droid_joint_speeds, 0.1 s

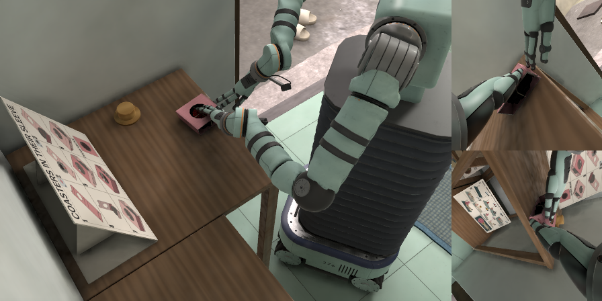R joints 69 11 -93 88 49 -85 77, 408 70 813, 22 -37 -90, 68 72 -13, 25, tips 47 87 63, 22 120 81, 0 129 86. L joints 13 50 -38 108 35 -43 32, 433 218 798, 20 -1 -98, -84 51 -18, 24, tips 45 -88 62, 23 -121 81, 5 -128 87. Torso joints 301. Base. Camera 63 1025 1906, 23 -55 -80, -93 -37 -2

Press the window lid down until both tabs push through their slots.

[0.08, 0.18, -0.14, 0.30, 0.02, -0.06, 0.22, 0.67, 0.000, 0.000, 0.000, 0.000, 0.000, 0.000, 0.017, 0.009, -0.020, 0.00, 0.02, 0.02, 0.06, 0.01, -0.05, 0.03, 0.61, 0.000, 0.000, 0.000, 0.000, 0.000, 0.000, 0.000, 0.000, 0.000, -0.011, 0.000, 0.000, 0.00]
